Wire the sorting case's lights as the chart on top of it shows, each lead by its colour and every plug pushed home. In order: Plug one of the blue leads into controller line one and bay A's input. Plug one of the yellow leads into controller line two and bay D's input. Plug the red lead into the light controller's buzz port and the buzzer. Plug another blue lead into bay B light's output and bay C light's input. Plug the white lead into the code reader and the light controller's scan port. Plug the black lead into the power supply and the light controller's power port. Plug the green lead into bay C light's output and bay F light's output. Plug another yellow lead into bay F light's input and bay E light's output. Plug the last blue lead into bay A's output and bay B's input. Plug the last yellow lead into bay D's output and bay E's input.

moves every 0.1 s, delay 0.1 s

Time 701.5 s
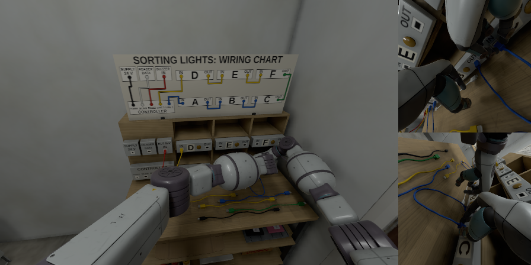C530 R590664421492591540400494493001t521543653i529571654m509556579e613621296 L554666402461592499526510404015t521467653i523417655m509446593e482596324 E500529

R498501506
L499501501
R498501506
R498502506t505530488
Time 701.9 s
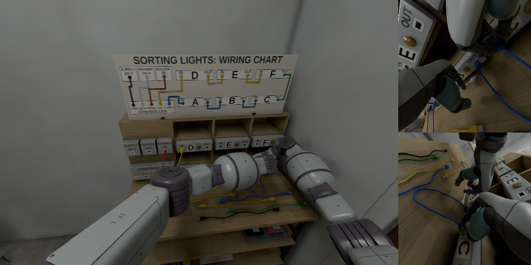C530 R590664422492592539400494493001t522543653i528572654m509556579e612621297 L554666403461592499526510404015t521467653i523417655m509446593e481596324 E500529

R498502507
R498502507
R498502507
R499502507t505530488
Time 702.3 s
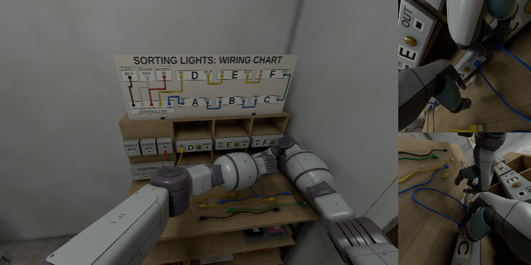C530 R589664423492592539400494493001t522543653i528572654m509556579e612620298 L554666403461592499526510404015t521467653i523417655m509446593e481596324 E500529

R499502507
R499502508
R499503509
Rt501531487i501472487
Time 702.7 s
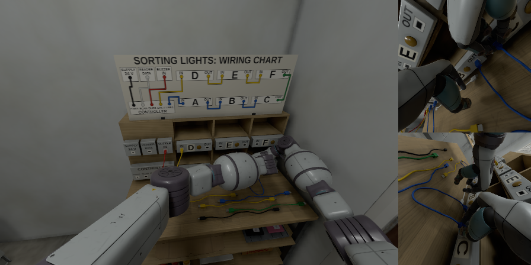C530 R589664424492592539400494493001t524543653i528572655m509556579e611619300 L554666403461592499526510404015t521467653i523417655m509446593e482596324 E500529

R499503508
hold
hold
R499502506
R499502505
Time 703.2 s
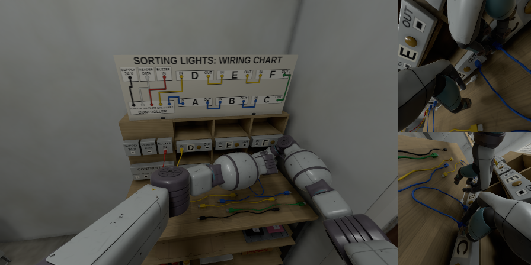C530 R589664424492592539400494493001t524544653i528573655m509556579e611619300 L554666403461592499526511404015t521467653i523417655m509446593e481596324 E500529

R499501503
R499500502
R499500501
R499500500
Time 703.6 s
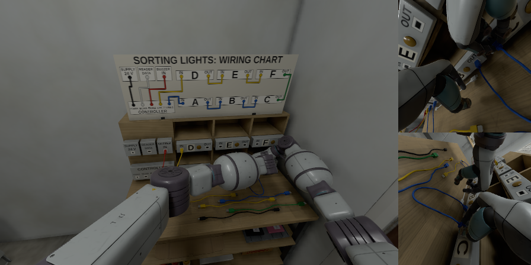C530 R589664423492592539400495493001t523543653i527573655m509556579e612620298 L554666402461592499526510404015t521467653i523417655m509446593e481596324 E500529

hold
hold
R500500500
R500500499
hold
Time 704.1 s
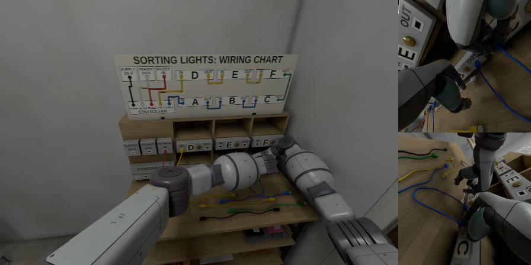C530 R589664422492591540400494493001t522544653i527573655m509556579e612620297 L554666402461592499526510404015t521467653i523417655m509446593e481596323 E500529

hold
Rt502516495i501485495
Rt501500500i500499500
Rt500499500i500501500
hold
Rt500500499i500500499
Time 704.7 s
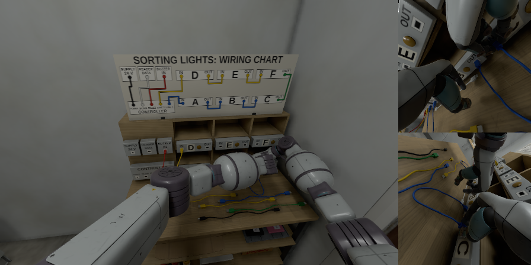C530 R589664422492591540400494493004t522541653i527575655m509556579e612620297 L554666402461592499526510404015t521467653i523417655m509446593e482596323 E500529

Ri500500499
Rt500495500i500504500m500500501
Rt500491500i498509500m500499506
Ri497508500m500500507
Rt499497500i497503500m500500507
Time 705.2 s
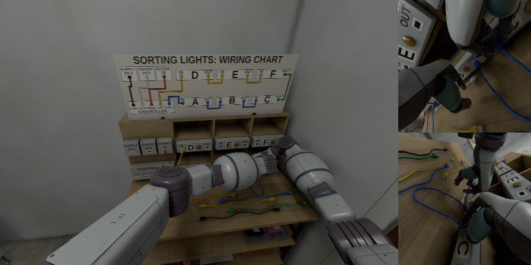C530 R589664422492591540400494493013t522535653i526581655m509556582e612620297 L554666402461592499526510404015t521467653i523417655m509446593e482596323 E500529

Rm500500507
Rm500498505
Rm500499505
Rm500500502
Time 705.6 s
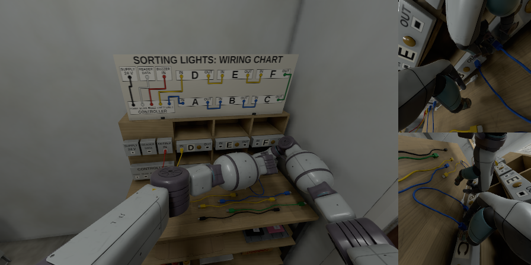C530 R589664422492591540400494493015t521533653i523583655m509555590e612620297 L554666402461592499526510404015t521467653i523417655m509446593e482596323 E500529

Rm500500502
Lt500498500i500502500
R500499500 L500500500500501500500t500494499i500505499m500500499
R500499499 L500500500500502500500t500499500i500501500
R500498499500501500500 L500500501500504501500t500498500i500502500
R500498499 L500501501501506501500t501492498i501507498m500500498
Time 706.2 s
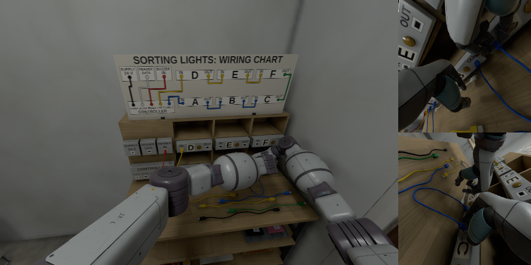C530 R589664422492592540400494493014t521533653i523582655m509554593e613621297 L554666402461592500524510404011t521464653i523419654m509446592e480596324 E500529

R500497499500501500500 L500501501501507502500t500499500i500501500m500500501
R500497499500502500500 L499501501500508502500t500503501i500498501m500500501
R500496499500502500500 L500500502500510502500e487496506
R500496498500502500500 L499501502501512502500
